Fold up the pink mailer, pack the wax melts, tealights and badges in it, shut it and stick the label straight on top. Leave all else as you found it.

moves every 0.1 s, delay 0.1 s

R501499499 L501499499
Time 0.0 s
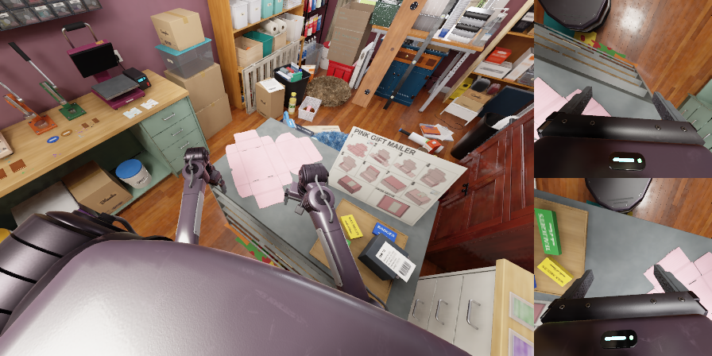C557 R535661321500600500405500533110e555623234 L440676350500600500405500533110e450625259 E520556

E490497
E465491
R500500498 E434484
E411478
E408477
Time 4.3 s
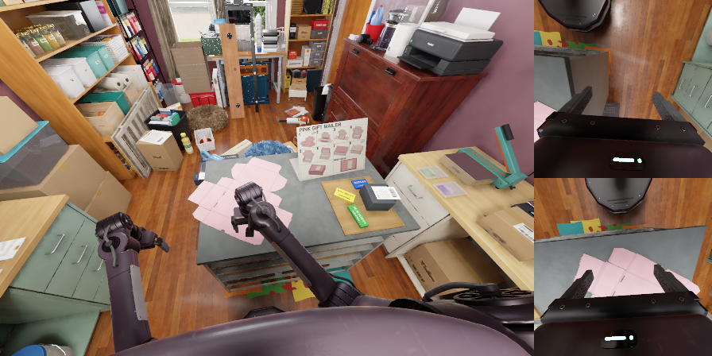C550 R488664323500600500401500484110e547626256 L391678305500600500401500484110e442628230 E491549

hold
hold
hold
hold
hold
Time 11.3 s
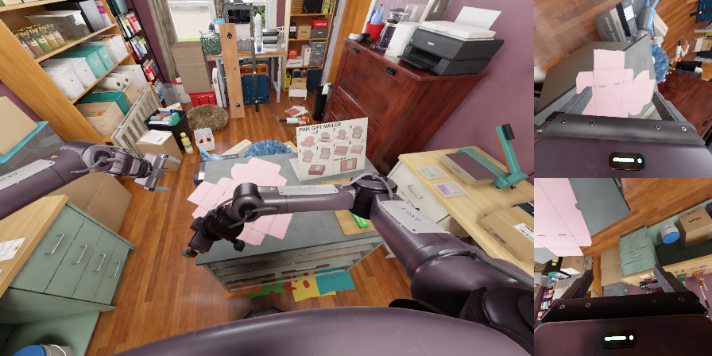C550 R445641304438577515474497404110e562584308 L407636366522583552533444576110e381558258 E491549

R528508483500496482500e477455513
R534509492503498481500e475455508
R540509501505501480500e476455505
R544507510507504480500e476457502
R545503518509506481500e477461498
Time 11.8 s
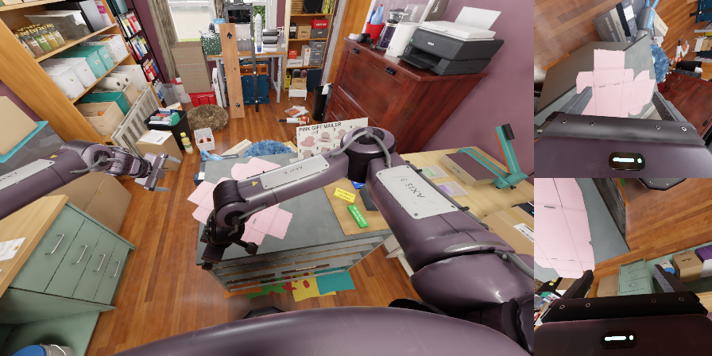C550 R462646298467593513480507402110e551559314 L407636366522583552532444576110e381558258 E491549

R545498523511507483500e480462495
R544494526512508484500e482465493
R543490527512509486500e485470492
R539486526511509488500e486472491
R535485524511508489500e487477491
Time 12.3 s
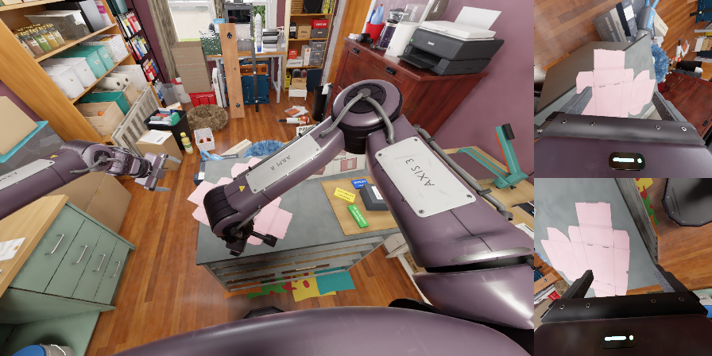C550 R486645312501594535472534410110e542538311 L407636366522583552533444576110e382558258 E491549

R530485522510507491500e490482492
R525486518509506493500e492485493
R519488513507505495500e492489494
R513491509505504497500e495493496
R509494505503502498500
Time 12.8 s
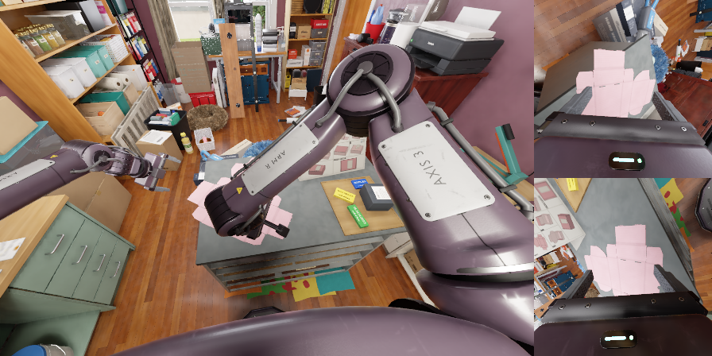C550 R501637324520585550468553422110e537528307 L407636366522583552532444576110e381558258 E491549

hold
hold
hold
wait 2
R502499497
hold
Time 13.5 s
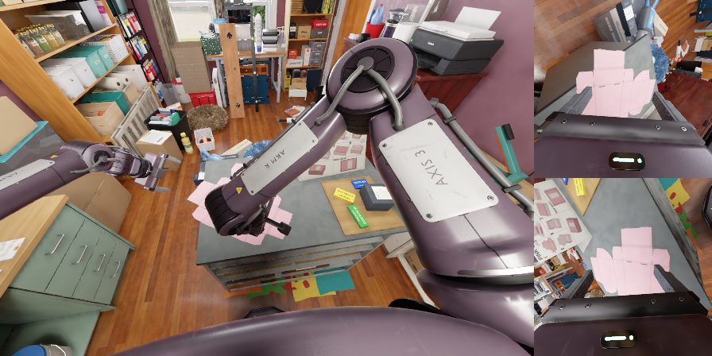C550 R503636325522583551467556424110e536527306 L407636366522583552533444576110e381558258 E491549

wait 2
R501500499500500500460 L501499499500500500460
R501500499500500500460 L501499499500500500460
R501499499500500500460 L502499499500500500460
hold
R502499499500500500460 L502498498500500500460
R502500499500500500460 L501498498500500500460
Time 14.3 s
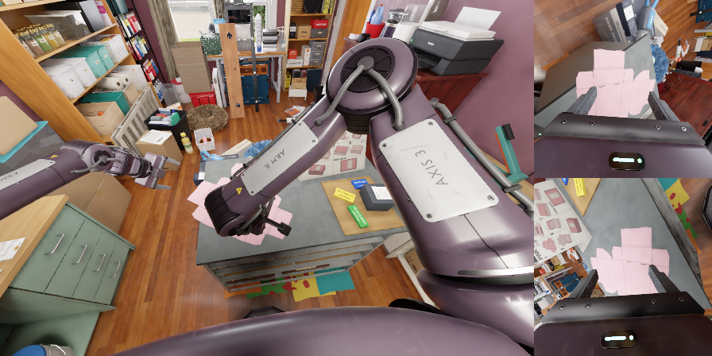C550 R503636325522583551468556424085e536527306 L407636366522583551532444576086e382558258 E491549

R501500499501500500460 L501499499500500500460
R501499498501500500460 L501499499500500501460
R501499498500500500460 L502499499500500501460
R501499499500500500464 L502499499501500500471
hold
